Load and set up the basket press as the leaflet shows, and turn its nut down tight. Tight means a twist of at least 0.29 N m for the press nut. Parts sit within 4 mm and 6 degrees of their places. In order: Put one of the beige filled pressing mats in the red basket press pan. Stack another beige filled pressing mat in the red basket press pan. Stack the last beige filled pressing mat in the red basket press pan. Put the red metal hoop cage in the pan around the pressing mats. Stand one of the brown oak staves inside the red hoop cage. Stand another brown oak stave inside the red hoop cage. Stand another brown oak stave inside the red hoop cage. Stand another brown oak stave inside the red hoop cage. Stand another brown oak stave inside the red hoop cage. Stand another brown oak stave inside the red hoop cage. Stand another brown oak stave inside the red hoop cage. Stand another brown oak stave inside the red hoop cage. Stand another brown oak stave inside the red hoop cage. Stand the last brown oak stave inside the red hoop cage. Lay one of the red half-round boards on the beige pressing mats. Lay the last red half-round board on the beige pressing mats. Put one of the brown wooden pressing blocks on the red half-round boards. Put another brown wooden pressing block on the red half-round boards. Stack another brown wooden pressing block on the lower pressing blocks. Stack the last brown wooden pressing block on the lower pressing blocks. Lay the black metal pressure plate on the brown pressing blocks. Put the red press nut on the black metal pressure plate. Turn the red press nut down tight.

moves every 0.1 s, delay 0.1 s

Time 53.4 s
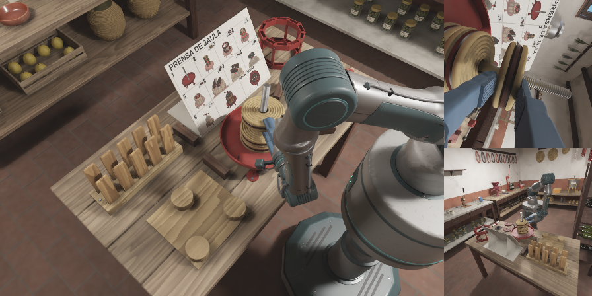C557 R535708407476511596497401510033e541606342

R502506502500500500500
hold
hold
hold
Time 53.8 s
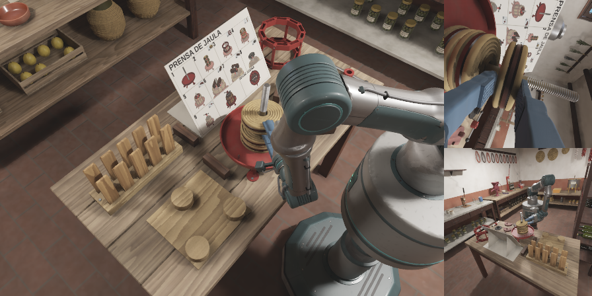C557 R535710407475512596497401512033e540609343

R501498502500500500514
R501498502500500500508
hold
hold
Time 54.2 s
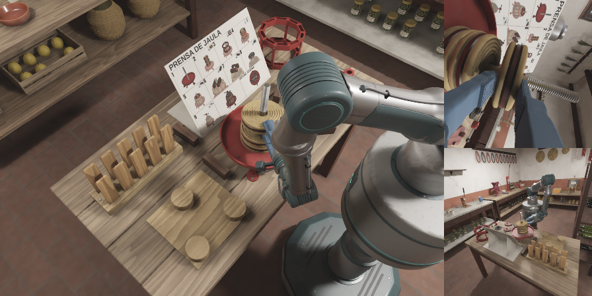C557 R535710407475513596496401513033e540608343

hold
hold
hold
R501498500
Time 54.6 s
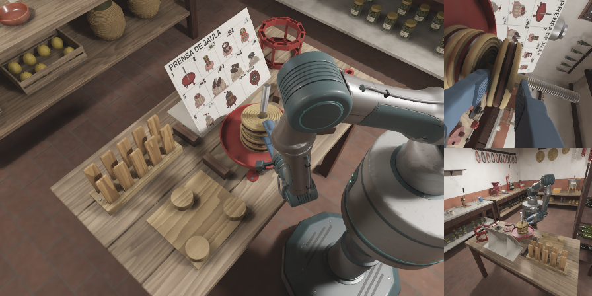C557 R535710407475513596496401512043e540608343

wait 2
R502499496499500500500
R503499492498500500500
R504499489497500499500
R505499489497500499500
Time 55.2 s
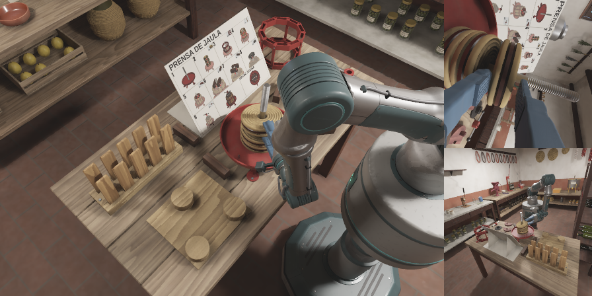C557 R535710406475514596496401513043e541608342

R505499488496500499500
R505499488496501499500
R504499489496501499500
R503499491497500500500
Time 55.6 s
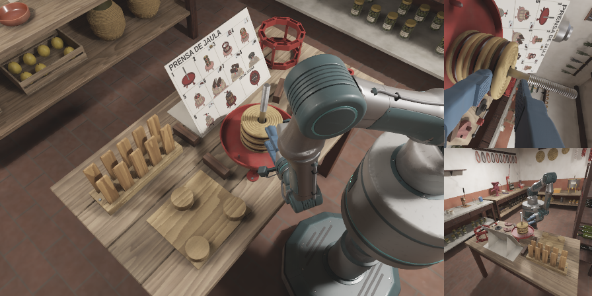C557 R537710401476519595495402518041e543604337

R503496491
R504493491
R504490491
R504488490
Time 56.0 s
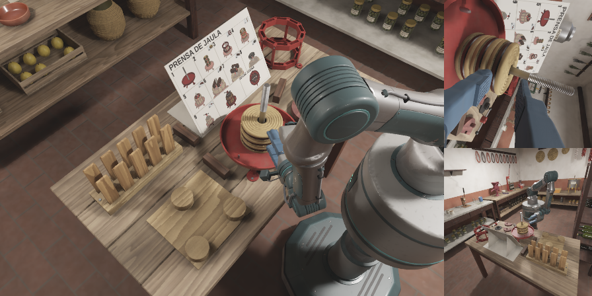C557 R538709397476522595495402521041e546601333

R504488490501500500500
R504490491
R503494495
R502497499
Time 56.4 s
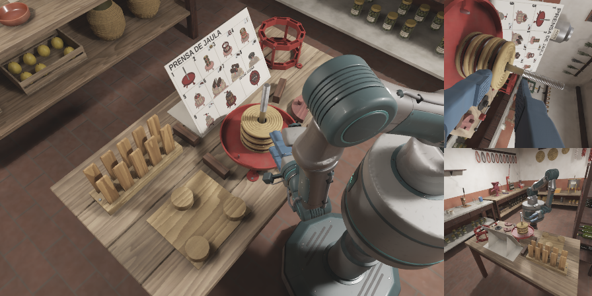C557 R539705392476521595494402520041e549597329

hold
hold
R499495500500501502494
R495490499499502504500
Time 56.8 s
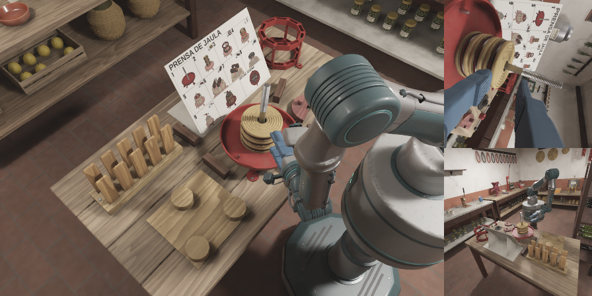C557 R539705392476521595494402520041e549597329

R490482499498503507500
R487475498497503510504
R486468499497505513500
R486463502496507514500
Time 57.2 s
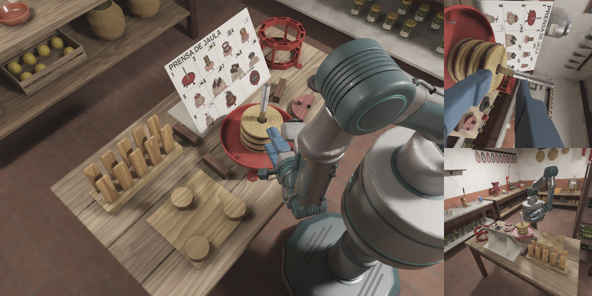C557 R535698392477522595504403523041e554590331

R489461506496509515500
R492461509496510515500
R496463511496511514500
R499466512495511513500
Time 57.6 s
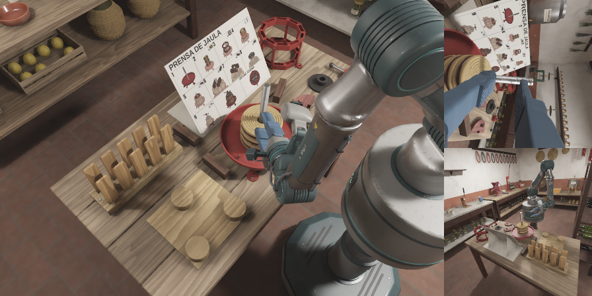C557 R530683393484524596528408527035e564576337

R502469514495512512500
R504471516495513512500
R506473518495514511500
R508475519495514510500
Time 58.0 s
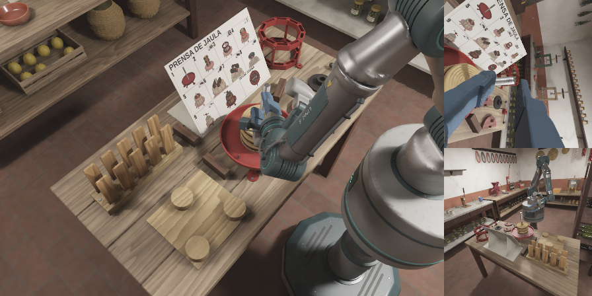C557 R529670399497530595549417528035e575566345

R510477520495514510500
R511479520495514510500
R512482520494514509500
R512484520494514509500
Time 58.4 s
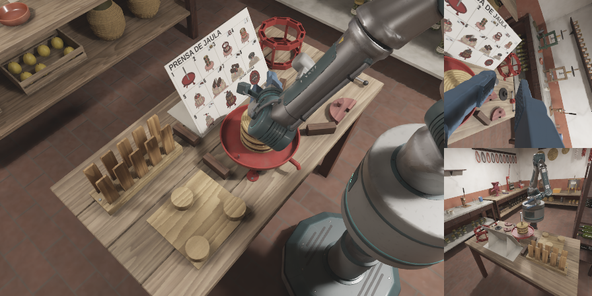C557 R533660408511538592566428522035e583560352

R514486520494515509500
R514488520494515508500
R515490520493515508500
R515491519493515509500
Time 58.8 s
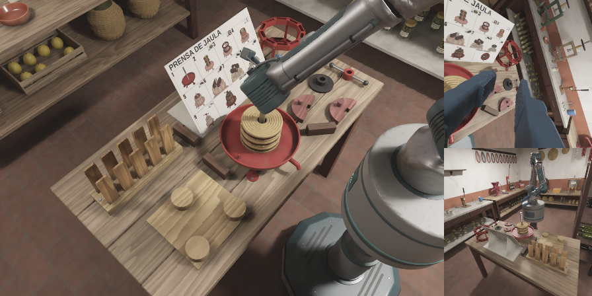C557 R538655416525549583578439513035e590557358

R515491519494514509500
R514492519494514508500
R514494519493514508500
R513495520493515509500
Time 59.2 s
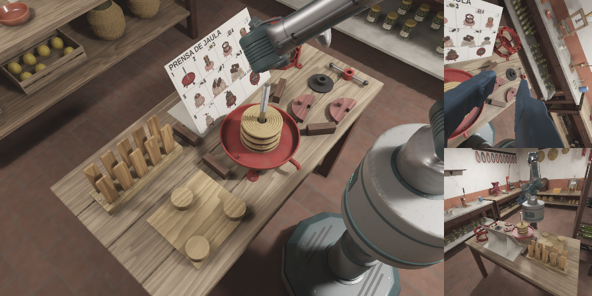C557 R543651425535561571587450501035e595555363

R513495520493515509500
R513496520493514509500
R512498521493514509500
R511499523494514509500
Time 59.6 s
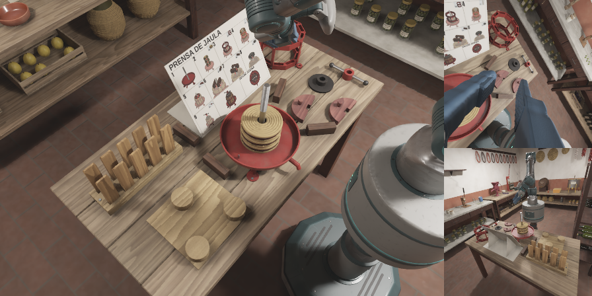C557 R548650433540573556591461487035e599554368

R510500524494514509500
R509501524494514510500
R509502526494514510500
R509503528495513510500
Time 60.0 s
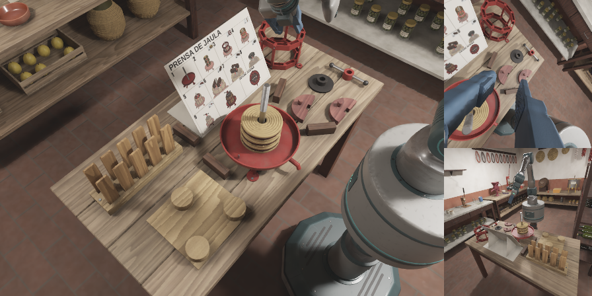C557 R552651443539583540591471470035e600555374

R509504530495513511500
R510504531495514511500
R510505535496514511500
R510508538496513511500
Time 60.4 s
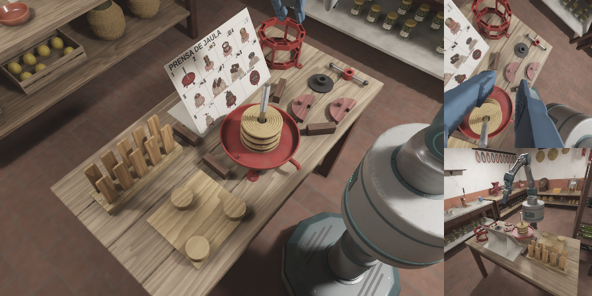C557 R555653456532591525587482454035e601556383

R511511541496513511500
R513513543497513511500
R515516543497513510500
R516518542498512510500
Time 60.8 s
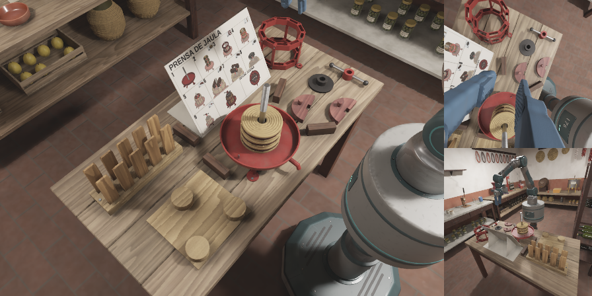C557 R560658474521597513578492438035e601561395

R515522541499511509500
R515525539499510508500
R514529538499510507500
R513531536499509506500
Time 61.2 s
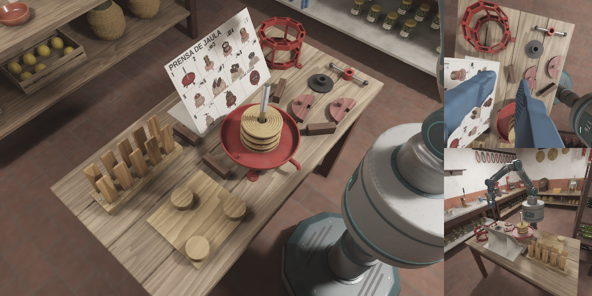C557 R566667492510599507567498426035e603569410

R513534533499507505500
R512537530500506504500
R511541526500506503500
R509543523500505503500
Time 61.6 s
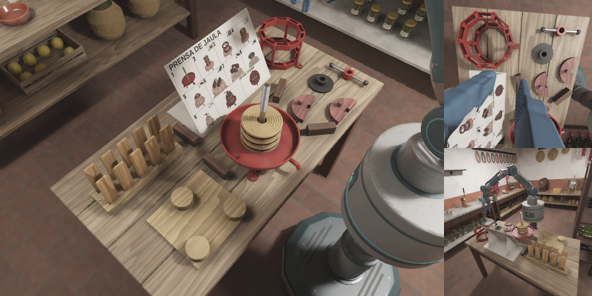C557 R571682508503600503558501419035e604580424

R508545519499504502500
R506545515499502501500
R503541510500501501500
R501534506500501500500
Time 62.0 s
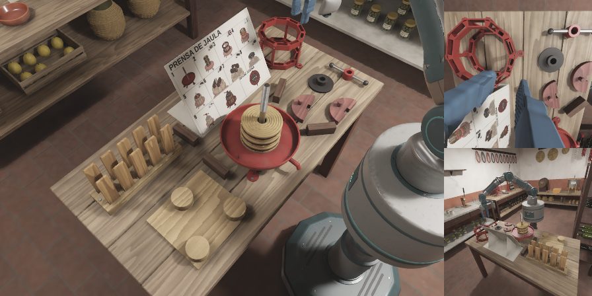C557 R575702517500600501553501415035e604594436

R500524503
R500515500
R500506499
hold
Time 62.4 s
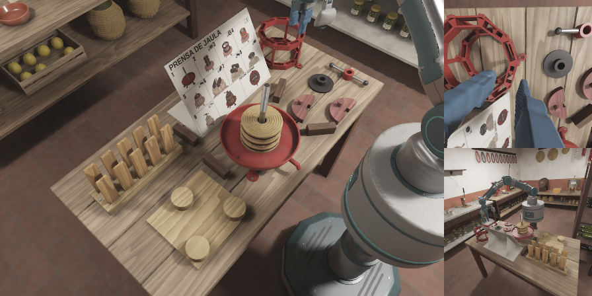C557 R575713519500600500552500415035e603602440

hold
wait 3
R500498497
hold
R500498497
